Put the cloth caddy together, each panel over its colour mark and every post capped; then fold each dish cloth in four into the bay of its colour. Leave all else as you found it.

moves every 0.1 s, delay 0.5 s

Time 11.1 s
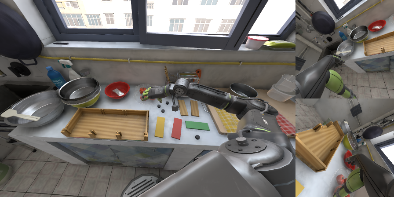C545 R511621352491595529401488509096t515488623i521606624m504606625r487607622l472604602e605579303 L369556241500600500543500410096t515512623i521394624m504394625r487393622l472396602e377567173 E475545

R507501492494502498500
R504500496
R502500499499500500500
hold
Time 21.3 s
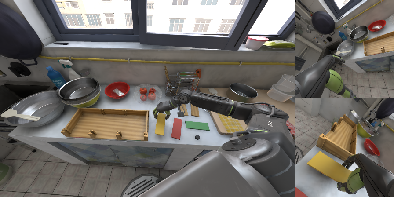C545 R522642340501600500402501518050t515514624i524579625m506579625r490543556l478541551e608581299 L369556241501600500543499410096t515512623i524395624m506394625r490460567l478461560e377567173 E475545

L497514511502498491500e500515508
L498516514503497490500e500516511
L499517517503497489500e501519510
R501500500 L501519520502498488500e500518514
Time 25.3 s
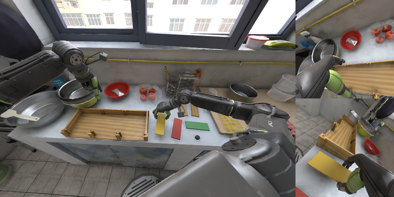C545 R522642340501600499402501518050t516515624i524579625m506579625r490543556l478541551e608581298 L435589339515595473540470413096t515512623i524395624m506394625r490460567l479461560e396548266 E475545

hold
L499498498
L499498497
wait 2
R499498499
R499496499
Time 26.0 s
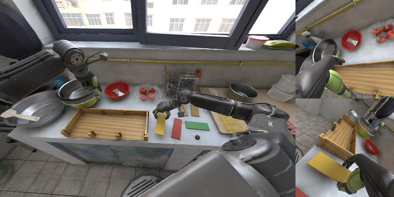C545 R522642340501600499402501518050t516515624i524579625m506579625r490543556l478541551e608581298 L435588339514595473540470413096t515512623i524395624m506394625r490460567l479461560e397548266 E475545

R500492499 Lt500499500i500501500m500501500
R500486498
R498482498500501501500 Li500502501
R495477499501503502500 Lt500498501m500502500
R492475500501505502500 Lt500496501i500503501m500504500
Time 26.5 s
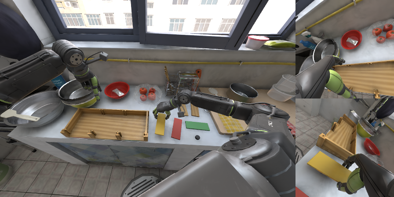C545 R522642340501600499402501518050t516515624i524579625m506579625r490543556l478541551e608581298 L435588338514595473540470413096t515512623i524395624m506394625r490460567l479461560e396548266 E475545

R488475502502507503500 Lt500492502i500504501m500502500r500500499l500500499
R485478503502509504500 Lt500496501i500503500m500504500l500500499
R481481504503511505500 Lt500493501i500502500m500504500
R478485504504513506500 Lt500485502i499505502m500508501r500500497l500500498
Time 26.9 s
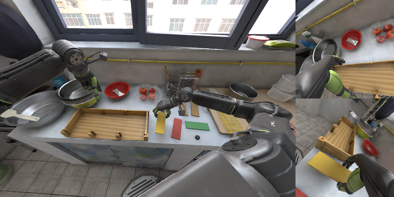C545 R521635340499600500402499521050t516515624i524579625m506579625r490543556l478541551e609578298 L435588338514595473540470413096t515511623i524396625m506395625r490460567l479461560e396548266 E475545

R476488504504514506500 Lt500497500i500502500m500502500r500499500l500500501
R474488504504515507500t501522496i500488498m499490498 Lt500489501i500507501m500507500r500499498l500500499
R473488504505515507500t500510498i500492499m500492499 Lt500506498i500500498m500501499r500500502l501500501
R473488504505515507500t498492503i501499501m501499502r500497510l501498509 Lt500503499i500500499m500503500
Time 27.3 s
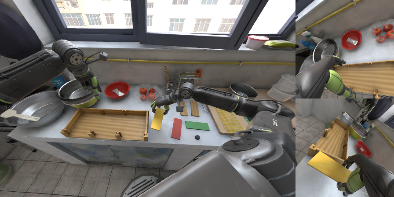C545 R514626342494600504406493533050t516515624i524579625m506579625r490543556l478541551e608578299 L435588338514595473540470413088t515504625i524401626m506400625r490460566l479461559e396548266 E475545

R473489505504514507500t498492504i500500502m501499503 Li500500499
R474490504504514507500t499494503i500499501m500499502 Lt500495500i500503500m500506500r500500499
R475491503506513507500t500501501i500496500m500496500l500500502 Lt501482500i500509501m500511499r500500497l500500498
R476491501507512507500t500504500i500495500m500494500 Lt500498499i500505500m500503500r500500501l500500501
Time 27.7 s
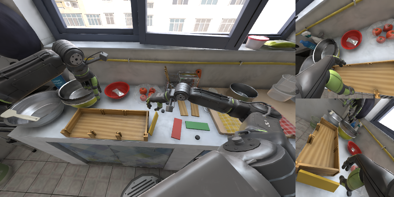C545 R503621344486598512416482552016t517537620i523566624m506568623r490543556l478541551e602586302 L435588338514595473540470413072t515494626i524407626m506407625r490459564l478461558e396548266 E475545

R478492498509510507500t500504500i500496500m500495500 Lt500500499m500502500r500500501l500500501
R479493496510509508500t500504500i500496500m500495500 Lt499505499i500501499m501499500
R479494494512507508500t500503500i500495500m500495500 Lt500501500
R480495493513505508500t500504500i500495500m500495500 Lt500499500i500503500m500502500
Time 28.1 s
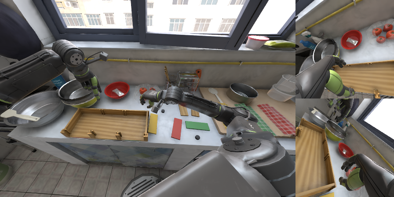C545 R493617347480596520429472565022t515530624i524565625m506566625r490540566l479539560e591598304 L435588338514595473540470413072t515496625i523407626m506410625r490460565l479461559e397548266 E475545

R481496492514504509500t500504500i500495500m500495500 Lt500494500m500503500
R482496492514504509500t500504500i500495500m500495500 Lt500496500i500504500m500504500
R483496492514505508500t500504500i500495500m500495500 Lt500490500i500506500m500505500r500500499l500500499
R482497492514505508500t500504500i500496500m500496500 Lt500498500i500504500m500503500r500500501l501500500
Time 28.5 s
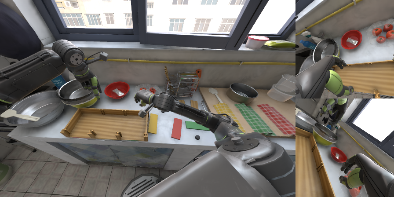C545 R484614347473590535443456569011t515534624i524560625m506560625r490540566l479539560e581610301 L435588338514595473540470413064t515492624i523413625m506414625r490460566l479461560e397548266 E475545

R481498492514504509500m500499500 Lt500492500i500504500m500504500r500500499l500500499
R481498492514504509500t500508497i499495498m499495497r500501499l500500499e479518475 Lt500501500r500500501l500500501
R481498492514505509500t501516494i498491497m499492496r500500497l500500497e478516476 Lt500494500i500503500m500503500r500500499l500500499
R481497493514505508500t502520492i497490496m499490495r500500497l501500497e476515476 Lt500501500i500503500m500503500r500500501l500500501
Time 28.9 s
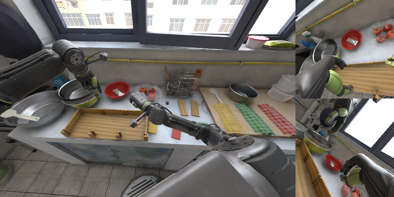C545 R475612345465577554455436562000t515539624i524554626m506554626r490540566l479539560e573620292 L435588338514595473540470413056t515488624i523416625m506417625r490460566l479461559e397548266 E475545

R480496492513504508500t502518492r500500497e475512479 Lt500493499i500503500m500503500r500500499l501500500
R479495492512503508500r500500497l501501498 Lt500499500i500503500m500503500r500500501l500500501
R479493492511503506500r500500497l500500498 Lt500493499i500503500r500500499l500500499
R480493491509503505500r500500497l500500498 Lt500501500m500502500r500500501l500500501
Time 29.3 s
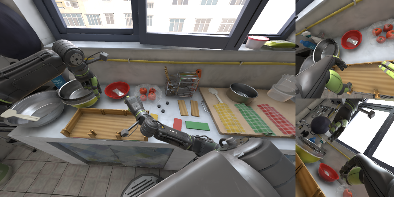C545 R467610342460559570468420550000t515542624i524550625m506550625r490540565l479539559e564629281 L435588338515595473540470413046t515483624i523421625m506422625r490460566l479461559e397548266 E475545

R483492491506502504500r500501497l500500498 Lt500496500i500502500m500502500r500500499l501500500
R486492492504501502500r500501497l500501498 Lt500502500i501500500m500500501r500500501
R490493494l500501498 Lt500502500i500501500m500500501
R493496495r500501498l500501498
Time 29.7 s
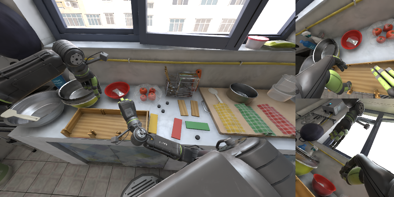C545 R458609340459541581481409536000t515544623i524550625m506549625r490540561l479540556e554633274 L435588338515595473540470413039t515479624i523425625m506425625r490460566l479461560e397548266 E475545

R497498497 Lm500501499
Rr499501499l500501499
Rr499502499l500501499
hold
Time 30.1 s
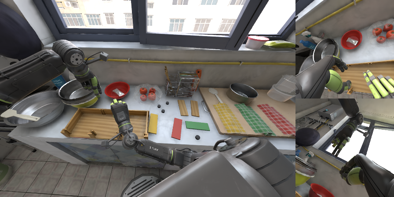C545 R451605337460532586486405529000t515544623i523550625m506549625r490541558l479540553e547633273 L435588338515595473540470413036t515478624i524427625m506426626r490460566l479461560e397548266 E475545

hold
hold
L501499500
R501499498
hold
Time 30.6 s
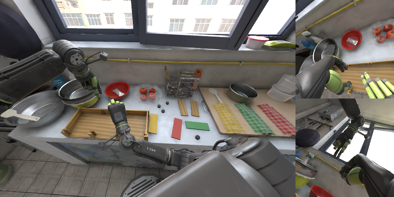C545 R450605336459532586486405529000t515544623i523550625m506549625r490543556l478542551e546633272 L435588338515595473540470413036t515479624i523428625m506427625r490460566l479461560e397548266 E475545

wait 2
R503500501
R507501502
R512502504499499500500
R516503505497499499500e518497509
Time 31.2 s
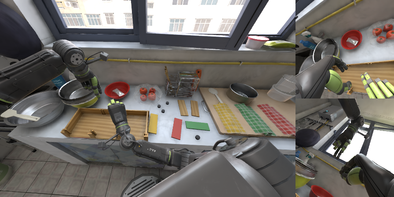C545 R450605336459532586486405529000t515544623i523550625m506549625r490543556l478542551e546633272 L435588339515595473540470413037t515479624i523428625m506427625r490460566l479461560e397548266 E475545

R520504507495498497500e522496511
R522505508494497495500e525496508
R524504507491496494500e527495507 L501499499
R524502505489495492500e528491511
R524502504488495491500e529488517
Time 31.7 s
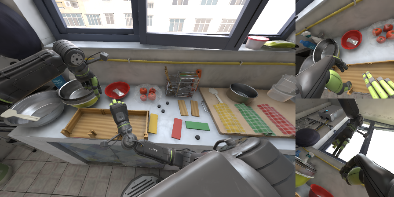C545 R453606337459533585485406530000t515544623i523550625m506549625r490543556l478542551e551633274 L436588339515595473540470413037t515479624i523428625m506427625r490460566l479461560e397548266 E475545

R523501504487495491500
R523501504487494491500
R523501504487494491500
R522502504486494491500
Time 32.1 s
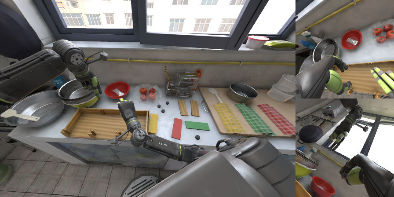C545 R463608340458546578476411539000t515544623i523550625m506549625r490543556l478542551e563630278 L436588339515595473540470413037t515479624i523428625m506427625r490460566l479461560e397548266 E475545

R521502504486494491500
R521502505486494490500
R521502505487494490500
R521501504487494491500
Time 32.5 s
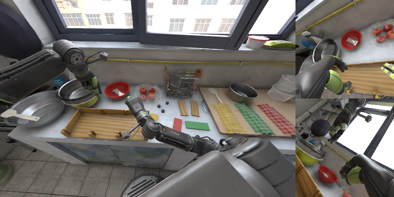C545 R474611342460567562459426553000t515544623i523550625m506549625r490543556l478542551e575622287 L436588339515595473540470413037t515479624i523428625m506427625r490460566l479461560e397548266 E475545

R521502502487494491500
R521504500488492491500
R520506499490491491500
R519507497492490491500
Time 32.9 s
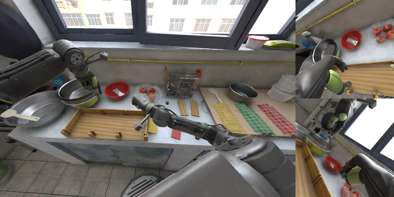C545 R482612344465582546446442561000t515544623i523550625m506549625r490543556l478542551e586609298 L436588339515595473540470413037t515479624i523428625m506427625r490460566l479461560e397548266 E475545

R519508495493488491500
R518509492494486492500
R517510491495485493500
R517511490496485493500
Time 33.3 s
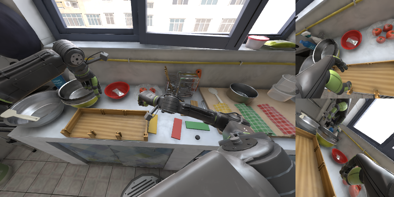C545 R492615344473592528433462563000t515544623i523550625m506549625r490543556l478542551e596595302 L436588339514595473540470413037t515479624i523428625m506427625r490460566l479461560e397548266 E475545

R517512490496485492500
R516512489496485492500
R515512489496485493500
R515512491497486493500
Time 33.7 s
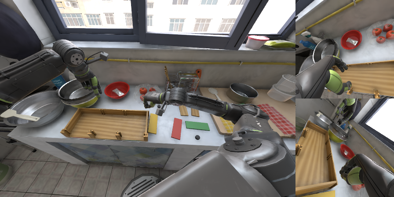C545 R500619342482597515418477552000t515544623i523550625m506549625r490543556l478542551e603584302 L435588339514595473540470413037t515479624i523428625m506427625r490460566l479461560e397548266 E475545

R513514491497487494500
R510516493497490495500
R507519494498492496500
R503522496499494497500
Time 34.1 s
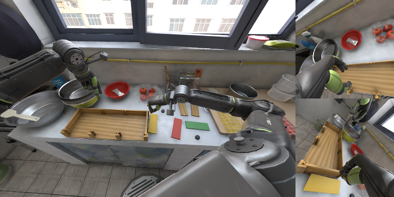C545 R508625338490599506406489534000t515544623i523550625m506549625r490543556l478542551e606578301 L435588339514595473540470413037t515479624i523428625m506427625r490460566l479461560e397548266 E475545

R501523498499497498500
R499522498
R497521498500499499500
R497518498
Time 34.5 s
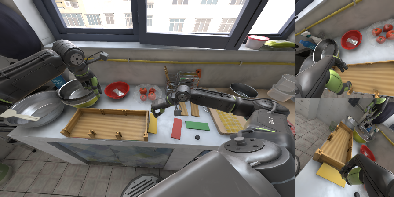C545 R513632335498600501402498517000t515544623i523550625m506549625r490543556l478542551e606578301 L435588339514595473540470413037t515479624i523428625m506427625r490460566l479461560e397548266 E475545

R498514499
R499509499
R499505499
hold
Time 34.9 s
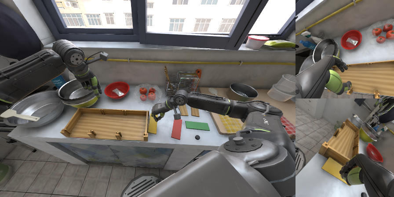C545 R514643334501600499401501512000t515544623i523550625m506549625r490543556l478542551e604583301 L435588339514595473540470413037t515479624i523428625m506427625r490460566l479461560e397548266 E475545

hold
hold
hold
hold
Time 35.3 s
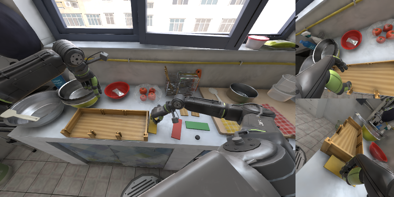C545 R513648334501600499401501512000t515544623i523550625m506549625r490543556l478542551e603585301 L435588339514595473540470413037t515479624i523428625m506427625r490460566l479461560e397548266 E475545

R499499499
R498499499
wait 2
R500498499
hold
R499500499
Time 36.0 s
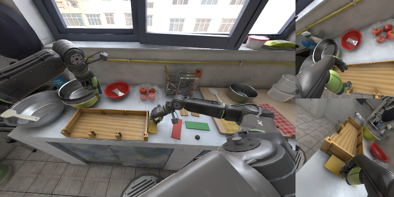C545 R513648334501600499401501512000t515544623i523550625m506549625r490543556l478542551e603586301 L435588339514595473540470413037t515479624i523428625m506427625r490460566l479461560e397548266 E475545

R499502499
R499504500
R500505500
R502504500
R505503499
R507503499 L500499499
R509503499
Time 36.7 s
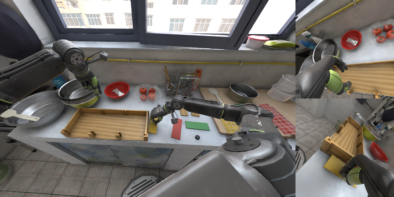C545 R513649334501600499401501512000t515544623i523550625m506549625r490543556l478542551e603586301 L435588339514595473540470413037t515479624i523428625m506427625r490460566l479461560e397548266 E475545

R510503499
R511502498
R511501497
R510500497
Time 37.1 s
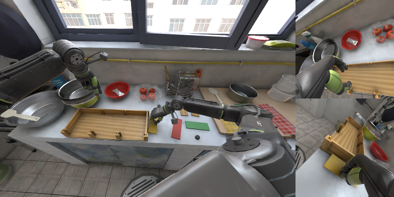C545 R514650335500600500401501512000t515544623i523549625m506549625r490543556l478542551e603586301 L435588339515595473540470413037t515479624i523428625m506427625r490460566l479461560e397548266 E475545

R510499498
R509499498
R508498499
R506498499
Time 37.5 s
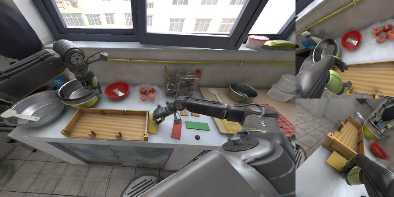C545 R518651334501600499401501512000t515544623i523550625m506549625r490543556l478542551e606583299 L436588339514595473540470413037t515479624i523428625m506427625r490460566l479461560e397548266 E475545

hold
hold
hold
R499496500500500501500
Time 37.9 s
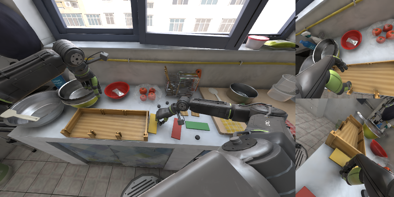C545 R522651334501600500401501512000t515544623i523550625m506549625r490543556l478542551e608580297 L435588339514595473540470413037t515479624i523428625m506427625r490460566l479461560e397548266 E475545

R498493502500499502500
R497489503501499503500
R495486504501498504500
R495484504501497505500
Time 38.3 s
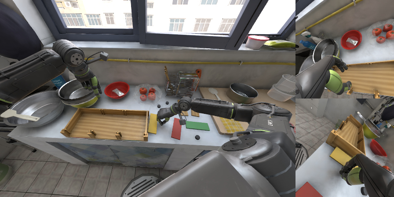C545 R523651334501600500401501512000t515544623i523550625m506549625r490543556l478542551e609580297 L435588339514595473540470413037t515479624i523428625m506427625r490460566l479461560e397548266 E475545

R495485504500498505500
R496487504500498504500
R497490503
R498494501501500501500
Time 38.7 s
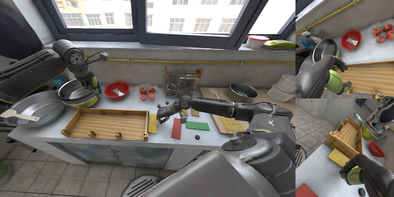C545 R522647336497600500401497510000t515544623i523550625m506549625r490543556l478542551e609579297 L435588339514595473540470413037t515479624i523428625m506427625r490460566l479461560e397548266 E475545

hold
R500499499
hold
hold
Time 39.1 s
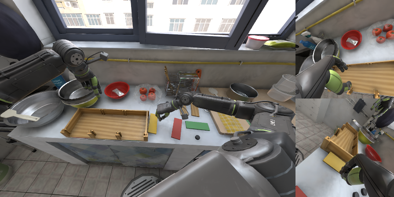C545 R520642338491600500401491507000t515544623i523550625m506549625r490543556l478542551e609578297 L435588339514595473540470413037t515479624i523428625m506427625r490460566l479461560e397548266 E475545

hold
Rt504514495i499496498m500493496
Rt522522491i505523504m501507503r500498503l501499501
Rt537532481i506558498m502542508r500497532l502496514
Rt541539470i504578479m502584494r496530561l497509542
Rt523537464i499565469m498588477r492587549l486550550
Rt502531468i498537473m496559470r493604507l479583519
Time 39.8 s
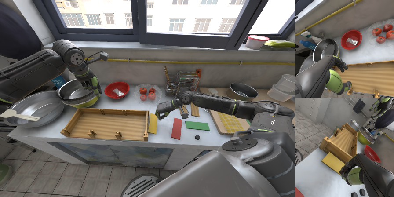C545 R520641338491600501401491508000t515544623i524550625m506549625r490543556l478542551e609578297 L435588339514595473540470413037t515479624i523428625m506427625r490460566l479461560e397548266 E475545

Rt496518480i497516485m496523483l484566495
Rt496506493i499505495m498512490l494529486
R496497499500499501500t499497504i500497503m499484508r501496503l499503497
Rt495488513i502483514m500429506r503446522l502482510
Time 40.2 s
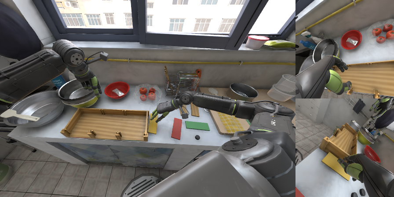C545 R520642338491600501401491508025t563591587i528633608m507629622r484598622l470568604e609578297 L435588339514595473540470413037t515479624i523428625m506427625r490460566l479461560e397548266 E475545

R498498499500500500500t487482517i502476517m501402470r506403498l512439506
R500499499t478481513i502482512m501427444r506410455l518424473
Ri501489506m501473446r505452442l513447453
Ri500491504m500498474l508483460
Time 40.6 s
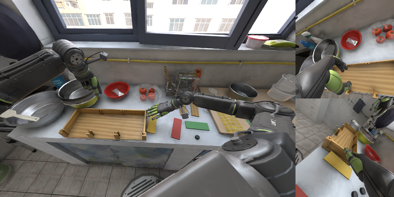C545 R520642338490600501401490507022t557602576i527640601m504637616r483642601l459616592e609578297 L435588339514595473540470413037t515479624i523428625m506427625r490460566l479461560e396548266 E475545

Rt498498500r500500489l503499486
Rt500498500r500501494l501501495
R498500499t500498500r500500498l501500498
R496503500r500500498
